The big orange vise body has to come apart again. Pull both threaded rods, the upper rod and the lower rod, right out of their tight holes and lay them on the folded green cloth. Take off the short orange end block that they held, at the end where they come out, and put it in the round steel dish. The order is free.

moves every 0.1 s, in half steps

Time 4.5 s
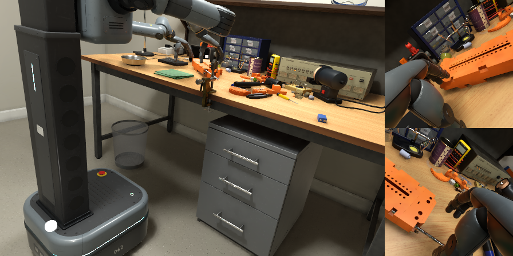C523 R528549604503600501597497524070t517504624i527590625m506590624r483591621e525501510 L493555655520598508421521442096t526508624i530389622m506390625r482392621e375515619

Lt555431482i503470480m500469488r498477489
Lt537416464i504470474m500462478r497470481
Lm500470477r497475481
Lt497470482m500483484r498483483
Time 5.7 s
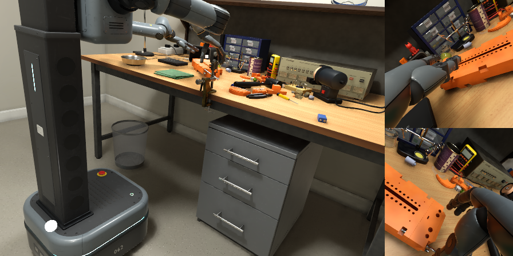C523 R532550616503600500597497524087t517495624i528599625m506599624r483598621e521501519 L493555655520598508421521442047t571413586i534354592m506344597r478352593e375515619

R516512548t500497500i500502500m500503500r500503500
R511522534t500494499i501505499m500506500r499507500
R507532522t500490496i501509496m500510497r499511497e485496524
R504536515t500485493i502514493m500515494r498515494e490492517
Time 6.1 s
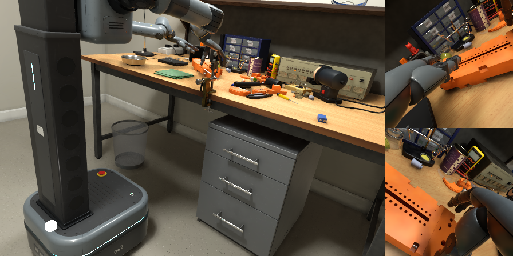C523 R534556623503600500597497524096t517485621i529608622m506609623r482609619e516500527 L493555655520598508421521442047t571413586i534354592m506344597r478352593e375515619

R503534508t500501501i500502500m500499501r500499501
R501532502t500501500i500500501m500499501r500499501
R500526500t500497498i500502498m500503498r500503498
R500516500t500490495i501510494m500508495r499508495
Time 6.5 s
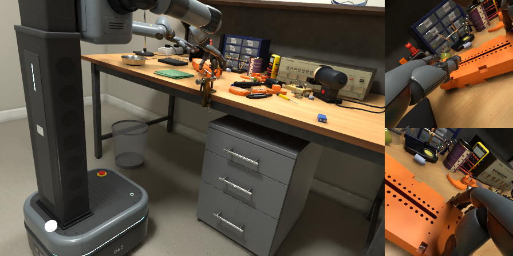C523 R534562624503600501597497524096t517481619i530613621m506613621r481613618e515501528 L493555655520598508421521442047t571413586i534354592m506344597r478352593e375515619

Ri501509494m500508495r499508495
R499502498i501507494
Rt500503501i499494503m500496503r500496503
Rt500505502i498485507m500495503
